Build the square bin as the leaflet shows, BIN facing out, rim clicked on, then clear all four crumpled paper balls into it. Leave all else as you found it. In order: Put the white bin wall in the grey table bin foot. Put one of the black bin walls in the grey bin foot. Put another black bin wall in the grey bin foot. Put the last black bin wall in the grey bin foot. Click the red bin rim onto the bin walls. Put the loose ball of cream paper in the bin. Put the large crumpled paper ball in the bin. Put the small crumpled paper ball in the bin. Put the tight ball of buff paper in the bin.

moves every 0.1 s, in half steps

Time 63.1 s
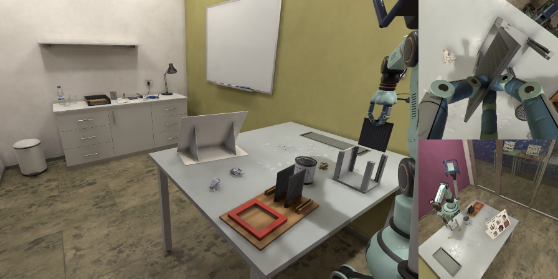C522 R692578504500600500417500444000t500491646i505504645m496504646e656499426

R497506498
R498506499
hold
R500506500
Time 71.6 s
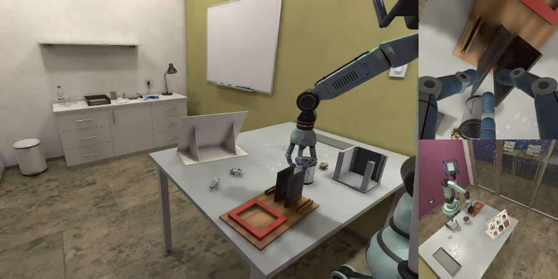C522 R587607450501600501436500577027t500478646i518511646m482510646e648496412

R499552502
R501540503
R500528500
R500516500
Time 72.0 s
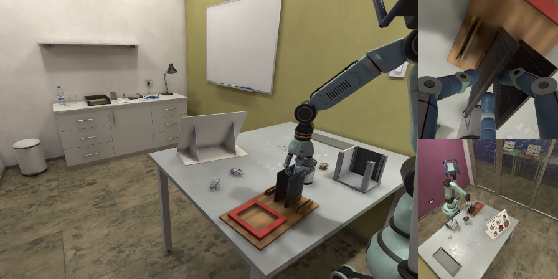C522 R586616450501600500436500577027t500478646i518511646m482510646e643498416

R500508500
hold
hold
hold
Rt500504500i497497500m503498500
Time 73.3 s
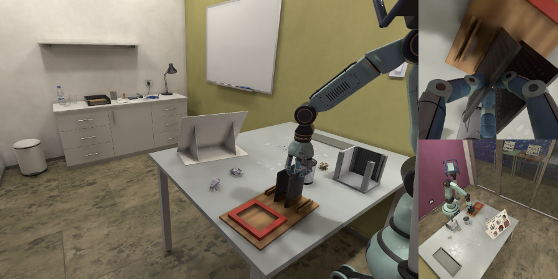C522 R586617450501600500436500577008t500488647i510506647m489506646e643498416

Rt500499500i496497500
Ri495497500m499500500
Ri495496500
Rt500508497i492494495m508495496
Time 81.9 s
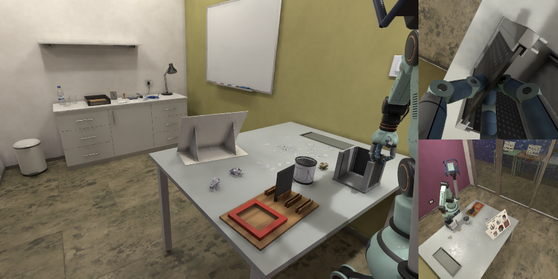C522 R688616481501600502443499582000t500490645i504504646m495504644e654498423

R502500501
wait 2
Rt500516491i481488485m519489486
Rt500499500i499500500m501500500
Rt500498500i502501500m498501500
Rt500496500i503502500m497502500
Rt500490500i511506500m492504500
Rt500488500i511505500m491504501
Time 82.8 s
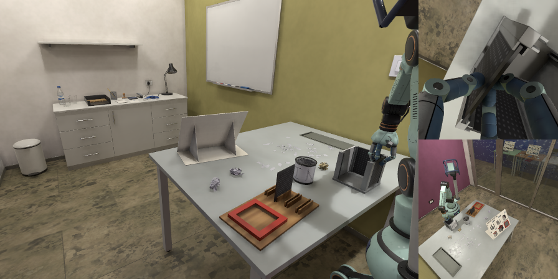C522 R688616482501600502443499582009t500485646i508507646m491507645e654498423

Rt500494500i510504500m492504501
Rm495502501
Rt500501501m497501501
hold
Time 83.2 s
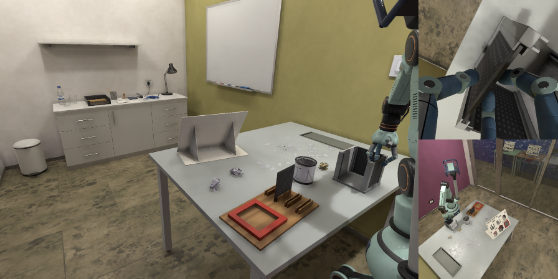C522 R688616482501600502443499582026t500478647i518511646m482510646e654498423

hold
hold
R500492500
R501480498
R500468500
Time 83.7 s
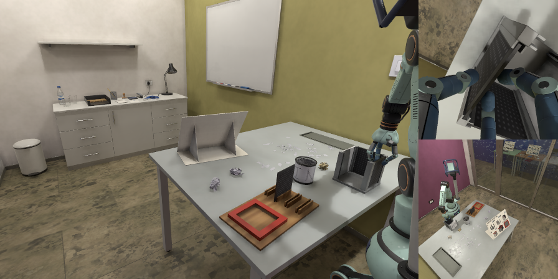C522 R688614482501600502443499582026t500478647i518511646m482510647e653498421

R499458502
R498446499
R492440497
R467452492
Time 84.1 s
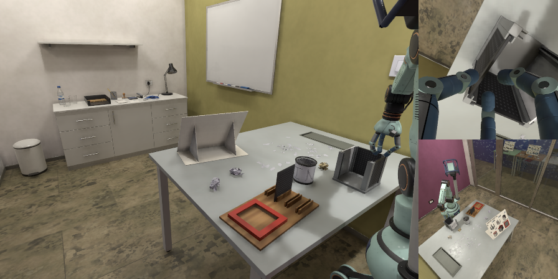C522 R687603481501600502443499582026t500478647i518511646m482510647e650496414

R438470488499498502500
R417486483
R408494482500498500500
R407500481
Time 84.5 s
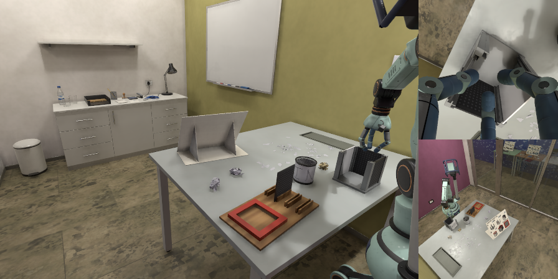C522 R670598478502600502442500581026t500478647i518511646m482510647e647495403

R406502483499498502500
R402502485
R402500485
R402502485501498503500
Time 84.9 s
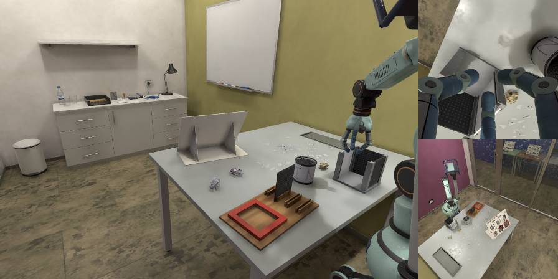C522 R649599474502600501441500581026t500478647i518511646m482510647e650495397

R405504485499496504500
R405504485
R401504482499498502500
R401502480499498502500
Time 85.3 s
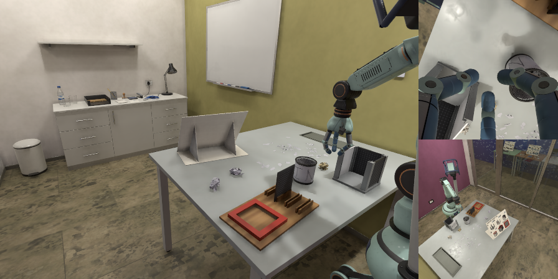C522 R628599471502600501440500580026t500478647i518511646m482510647e654494399

R403500479
R403502479498498503500
R403502479
R401502480501498503500
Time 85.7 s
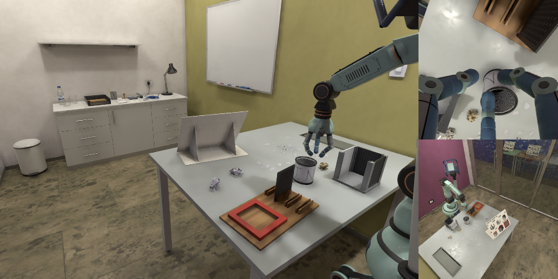C522 R607599466502600501439500579026t500478647i518511646m482510647e654495406

R401504480501498503500
R402504481499498502500
R407508484498498503500
R424522488
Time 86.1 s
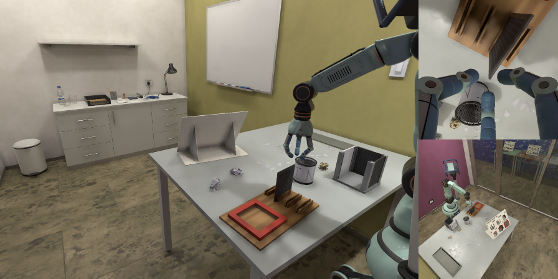C522 R586600462501600501438500578026t500478647i518511646m482510647e646497414

R448538492499498502500
R473552494
R491558496
R501552498
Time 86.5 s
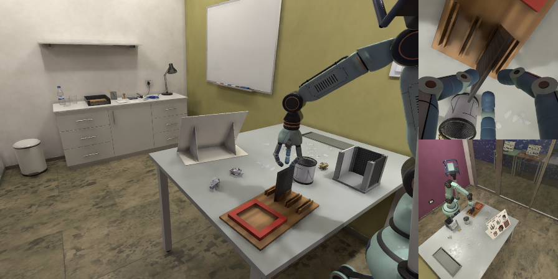C522 R578610460501600501437500578026t500478647i518511646m482510647e638500420

R502542501
R500528500
R500518500
hold
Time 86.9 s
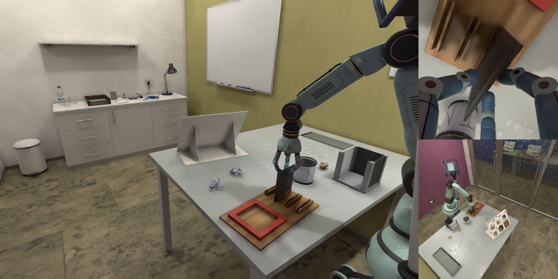C522 R579617460501600501437500578026t500478647i518511646m482510647e635501422

R500502500
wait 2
Rt500506500i497498501m504498500
hold
Rt500506500i496498500m505497500
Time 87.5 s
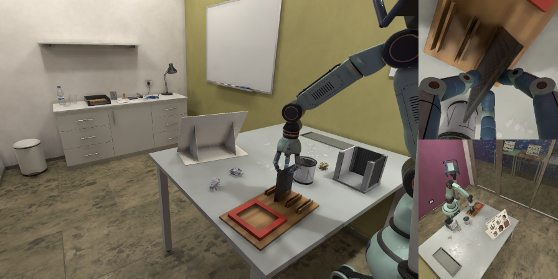C522 R579617460501600501437500578021t500483647i517510647m484509647e635501422

Rt500506500i495497500m505497500
Rt500506500i495497500m505497500
Rt500506500i495497500m505497500
Rt500506500i495497500m505497500
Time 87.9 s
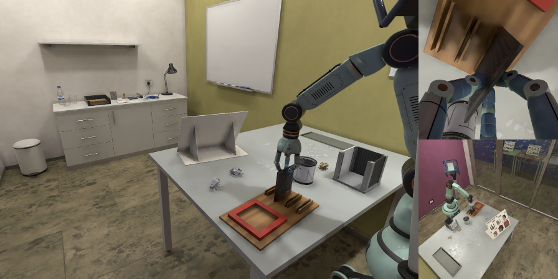C522 R579617460501600501437500578009t500489647i512507647m489507647e635501422

Rt500500499i495497499m505497499
Ri499499499m506496499
Rt500510495i491494494m509493494
Rt500524487i478486483m521486483
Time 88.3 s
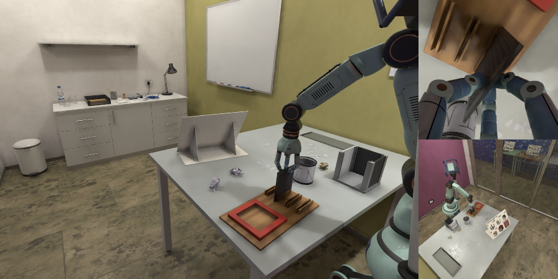C522 R579617460501600501437500578003t500488647i508505646m494505647e635501422

Rt500533479i467480469m532480467
Rt500534475i466478465m534478462
R500496500t500532476
R500488500m533477463
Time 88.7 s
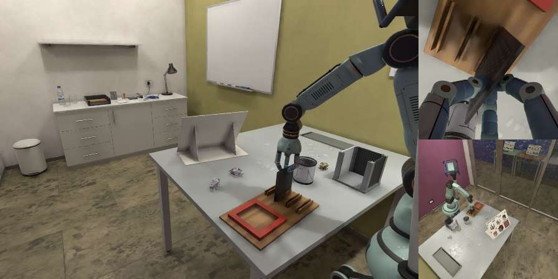C522 R579617460501600501437500578000t500492646i505505645m496505646e635501422

R500476500m533478464
R500462500t500532476i467479466
R500448500
R500438500
